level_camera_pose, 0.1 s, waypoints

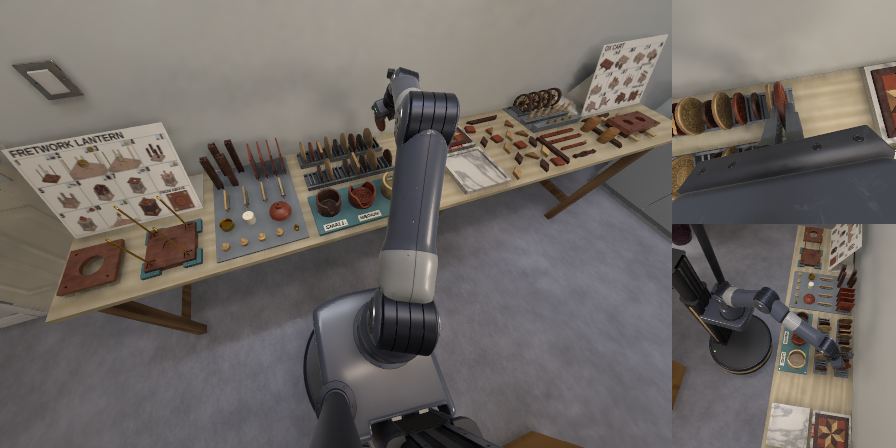R 178 513 822, -9 82 57, 91 -16 38, 8. Base. Head -12 57. Camera 1486, 0 84 54, 100 0 0
R545628456491582557591484538008 B500500500 E500500

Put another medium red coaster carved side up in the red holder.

R540628443500577564579460547000 E498499
